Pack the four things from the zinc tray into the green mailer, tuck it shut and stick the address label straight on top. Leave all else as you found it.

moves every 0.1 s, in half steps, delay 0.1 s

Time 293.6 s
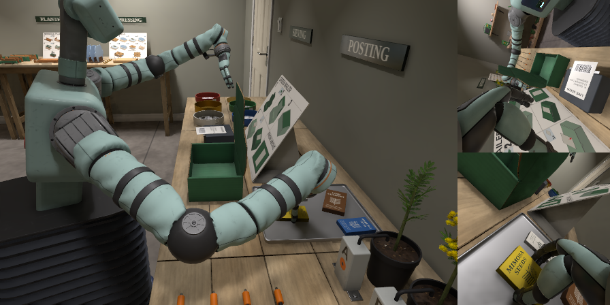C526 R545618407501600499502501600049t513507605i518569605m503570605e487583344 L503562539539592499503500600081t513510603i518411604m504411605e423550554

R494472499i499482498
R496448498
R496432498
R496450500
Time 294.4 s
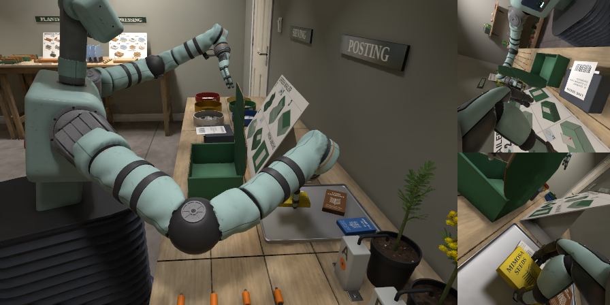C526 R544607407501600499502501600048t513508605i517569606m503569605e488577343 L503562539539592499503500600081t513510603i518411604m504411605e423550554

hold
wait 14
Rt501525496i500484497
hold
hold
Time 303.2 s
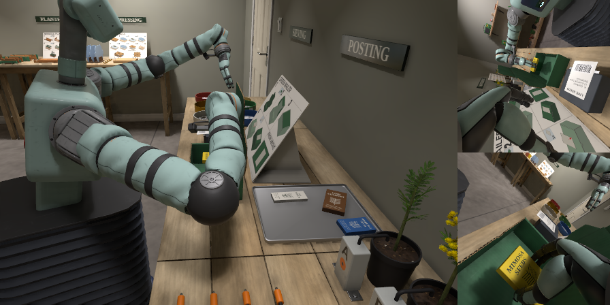C526 R493596446500600499493501600048t513508605i518568605m503569605e495568350 L503562539539592499503500600081t513510603i518411604m504411605e423550553

R488582535503498499500
R491588516
R494572506
R496544503t501523496i500485498m500491498
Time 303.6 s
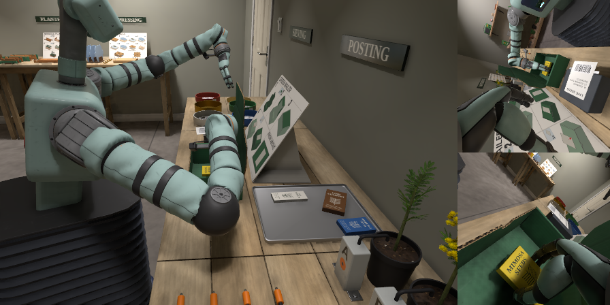C526 R492614453500600499492501600048t513508605i518568605m503569605e495581358 L503562539539592499503500600081t513510603i518411604m504411605e423549554

R497520501t500511499i500493499m500496499
Rt500499500i499500500m500501500
Ri500501500
Rt500499500i500502500m500502500
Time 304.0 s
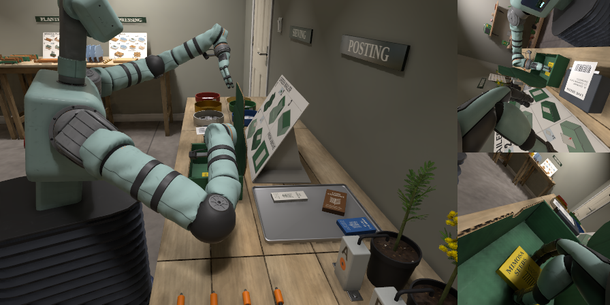C526 R491619453500600499492501600052t512505605i517570605m503570605e494586358 L503562539539592499503500600081t513510603i518411604m504411605e423549553

Rt500499500i500502500m500502500
Rt500498500i500503500m500504500
Rt501492500i500509500m500511500
Rt501493500m500513500
Rt500497500m500511500
Rm500507500
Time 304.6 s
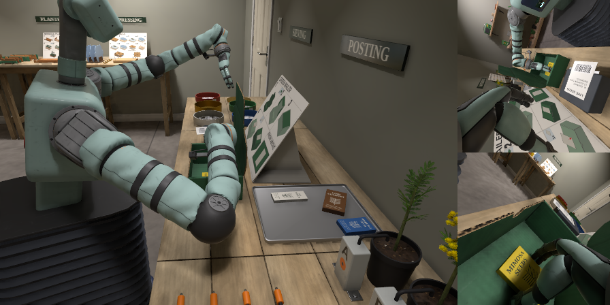C526 R491619453500600499492501600068t513498605i518578605m503579605e494586358 L503562539539592499503500600081t513510603i518411604m504411605e423550553

Rt500501500
Rm501501500
hold
Rm501499500
R498498499m500498500
Rm500497500
Rm500496500
Rm500496500
Rm500496500
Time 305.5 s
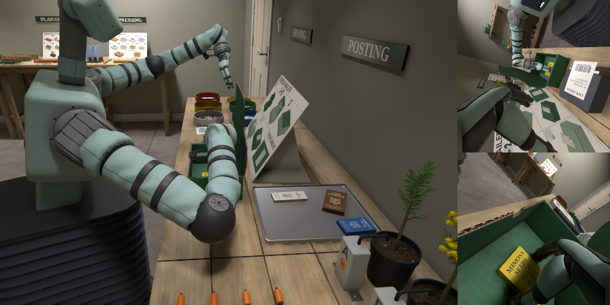C526 R491619453500600499492501600070t513499605i518580605m504582605e494586358 L503562539539592499503500600081t513510603i518411604m504411605e423550553

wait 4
Rm499498500
hold
Rm499499501
hold
Rm500500501
hold
hold
Rm500501500
hold
hold
hold
Rm501501500
Rm501502500
hold
hold
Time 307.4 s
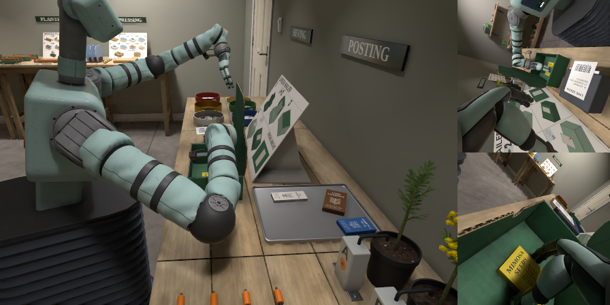C526 R491619453500600500492500600069t513499605i518580605m504580605e494586358 L503562539539592499503500600081t513510603i518411604m504411605e423550553

hold
Rm500502500
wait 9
Rm499501500
hold
hold
hold
hold
Rm500501500
hold
hold
hold
hold
hold
hold
hold
Rm500500501
hold
hold
hold
Rm501500500
hold
hold
hold
hold
hold
hold
hold
hold
Rm500500499
hold
hold
hold
hold
Rm500500501
hold
hold
hold
hold
hold
Rm499500500
hold
hold
R498494499 Lt500498501i500502501
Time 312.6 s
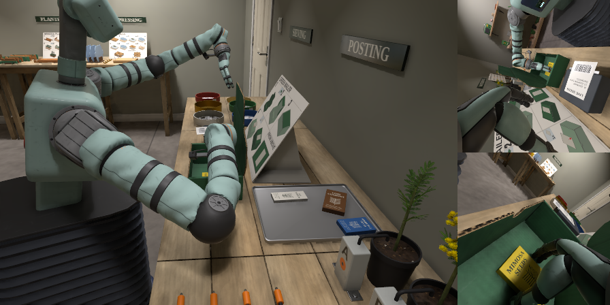C526 R491619453500600500492500600069t513499605i518580605m503580605e494586358 L503562539539592499503500600081t513510603i518411604m504411605e423550553

R500476496 Lt500494501i500507501m500505500
R499452490t500497500i500503500m500503500e508478498
R498426478t500493499i500507500m501507500 Lm500505500
R497410464 Lt500499501i500501500m499500500
